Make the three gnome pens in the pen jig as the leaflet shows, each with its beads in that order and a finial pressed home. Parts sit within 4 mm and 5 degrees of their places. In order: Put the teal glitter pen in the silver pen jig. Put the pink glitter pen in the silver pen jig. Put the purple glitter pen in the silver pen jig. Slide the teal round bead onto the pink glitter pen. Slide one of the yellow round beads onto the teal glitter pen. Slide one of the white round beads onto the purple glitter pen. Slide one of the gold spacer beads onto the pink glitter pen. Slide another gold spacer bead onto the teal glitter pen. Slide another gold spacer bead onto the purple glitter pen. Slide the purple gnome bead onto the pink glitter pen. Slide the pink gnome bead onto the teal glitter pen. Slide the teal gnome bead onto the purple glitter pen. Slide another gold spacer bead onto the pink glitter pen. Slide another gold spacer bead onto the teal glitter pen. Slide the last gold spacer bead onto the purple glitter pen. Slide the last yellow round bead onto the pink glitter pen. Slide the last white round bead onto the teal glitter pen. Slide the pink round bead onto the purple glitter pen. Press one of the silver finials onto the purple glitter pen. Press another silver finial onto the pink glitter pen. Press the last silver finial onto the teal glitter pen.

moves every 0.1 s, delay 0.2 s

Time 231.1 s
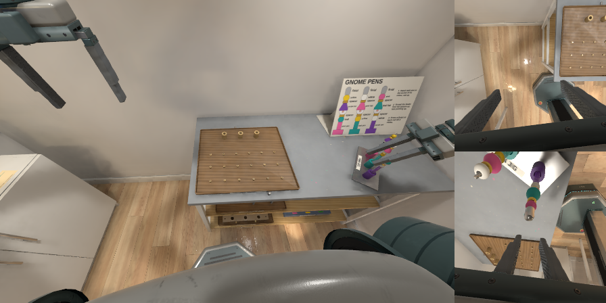C551 R631619332442581505499506400039e661569244 L416553330500600500598500518128e353517281

R457513488504479495500e501495510
R458513490505479495500e501492514
R459513489505479495500e502484516
R460513489505479495500e502477520
R459512487504479495500e501477524
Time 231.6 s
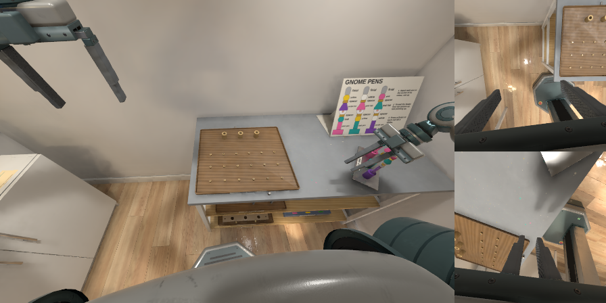C551 R613626327450586493533512406025e661566248 L416553330500600500598500518128e353517281

R458512487504479495500e500479527
R459513488505479495500e498481531
R460514489505479495500
R459513490505479495500
R458512489505479495500
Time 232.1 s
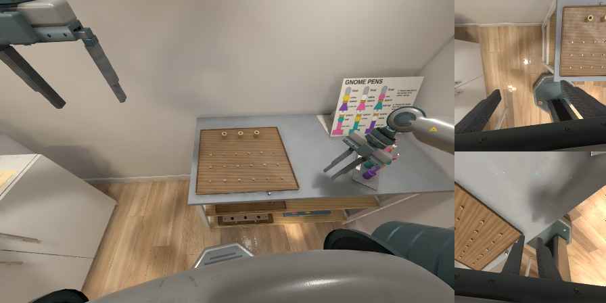C551 R594633322461591484563513423025e661556260 L416553329500600500598500518128e353517281

R458512489505479495500
R458512488505479495500
R459512489505479495500e483490554
R460512490505480495500e477492557
R459512491505480495500e471494561
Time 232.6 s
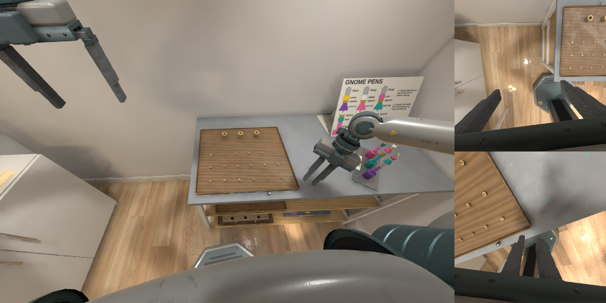C551 R576639318476595480585511449025e656550281 L416553329500600500598500518128e353516281

R459512491505479495500
R459513490504479495500
R459513490504479495500
R459513491505479495500
R460513492505480495500
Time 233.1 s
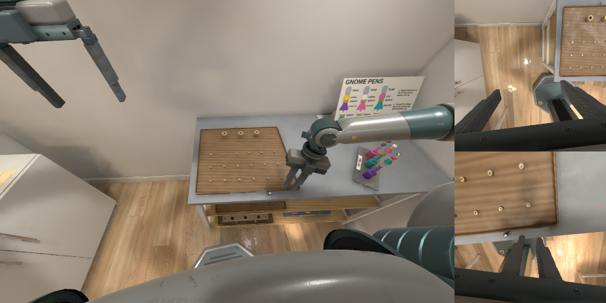C551 R557645314491598481598505480025e641547309 L416553329500600500598500518128e353516281

R467511493504483496500
R474508495503487497500
R485504497502492499500
hold
hold
